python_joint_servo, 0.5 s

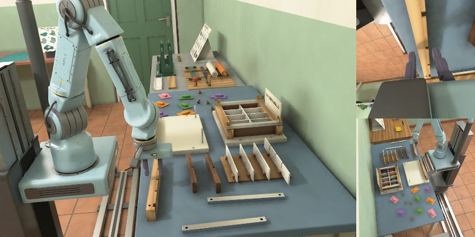R joints 44 22 12 139 -20 23 -111, 333 -178 68, 0 0 -100, 100 -7 0, 32. Torso joints 530. Base. Camera 409 -1046 603, 3 92 -39, 100 -6 -7
arm.servo_j([0.763, 0.386, 0.216, 2.435, -0.343, 0.396, -1.934])
arm.gripper.move(0.032)
torso.move(0.530)
base.move(0.000, 0.000, 0.000)

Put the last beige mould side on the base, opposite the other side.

arm.servo_j([0.752, 0.400, 0.203, 2.438, -0.348, 0.373, -1.918])
